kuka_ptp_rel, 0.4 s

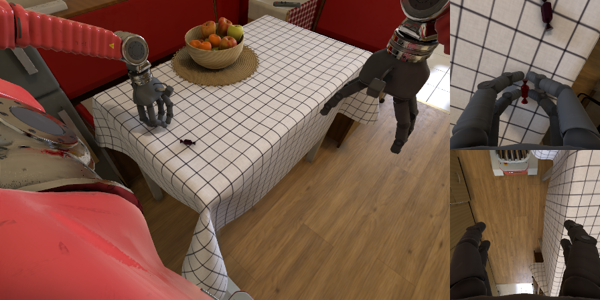R joints 83 -7 -62 66 66 -111 -24, 535 98 210, 0 0 -100, 0 100 0, 126, tips 18 -74 147, 18 74 147, -18 74 147, -18 -74 147. L joints 37 97 -62 98 -77 57 -165, 340 582 20, 5 -16 -99, -94 -33 0, 2, tips 18 9 145, 18 -9 145, -18 -13 146, -18 13 147. Torso joints 405. Camera 93 54 545, 45 45 -77, 70 -71 0

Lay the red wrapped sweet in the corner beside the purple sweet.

R: PTP_REL {A1 -0.01, A2 0.04, A3 0.01, A4 0.09, A5 0.01, A6 -0.02, A7 0.04}
L: PTP_REL {A1 0.41, A2 0.79, A3 0.73, A4 0.60, A5 0.39, A6 1.07, A7 0.16}
L: GRIP(0.0)
L: SET_thumb({thumb_x 0.0, thumb_y -5.8, thumb_z -3.3})
L: SET_index({index_x 0.0, index_y 7.9, index_z -4.7})
L: SET_middle({middle_x 0.0, middle_y 8.2, middle_z -5.3})
L: SET_ring({ring_x 0.0, ring_y -8.3, ring_z -4.9})
